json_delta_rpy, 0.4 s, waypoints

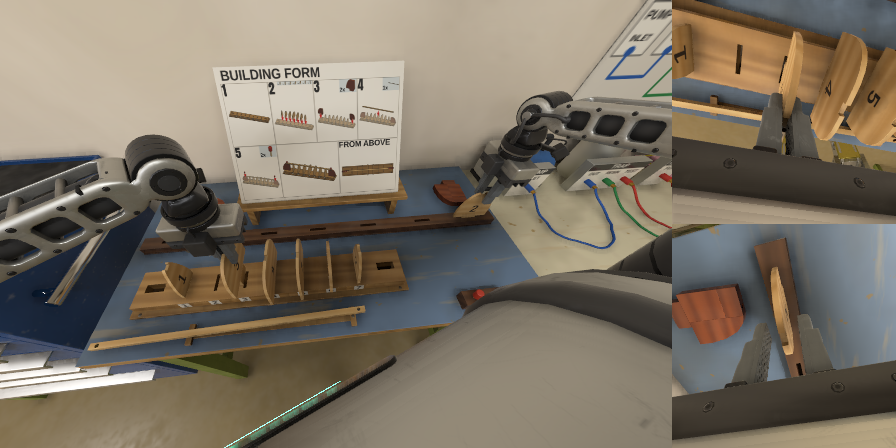R 324 -554 102, 0 1 -100, -95 32 0, 28. L 393 61 128, 0 0 -100, -32 -95 0, 6. Base. Head -25 52. Camera 109 -32 504, 56 -26 -78, -43 -91 0

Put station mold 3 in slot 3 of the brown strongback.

{"right": {"position": {"x": 0.8, "y": -0.4, "z": -18.2}, "rotation": {"roll": -0.2, "pitch": -0.1, "yaw": 0.2}}, "left": {"position": {"x": 0.8, "y": 0.4, "z": -11.4}, "rotation": {"roll": 0.0, "pitch": -0.1, "yaw": 0.1}, "grip": 0.00}, "base": {"forward": -0.2, "left": 0.0, "turn_left": 0.0}}
